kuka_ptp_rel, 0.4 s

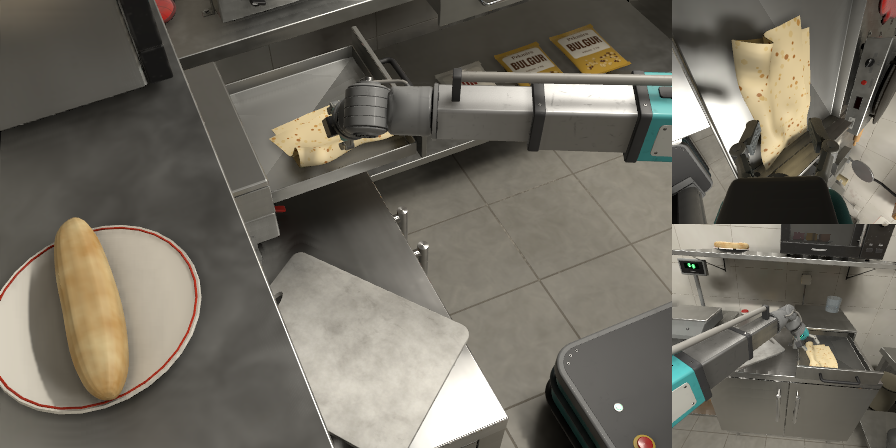R joints 28 117 117 -36 -70 -22, 688 -465 153, 4 -65 -76, 0 -76 65, 52. Torso joints 671. Camera 959 414 1055, -17 -59 -79, -93 36 -8

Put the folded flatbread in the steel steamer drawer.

PTP_REL {A1 0.11, A2 5.6, A3 5.5, A4 -0.66, A5 -0.24, A6 0.97}
GRIP(48.2)
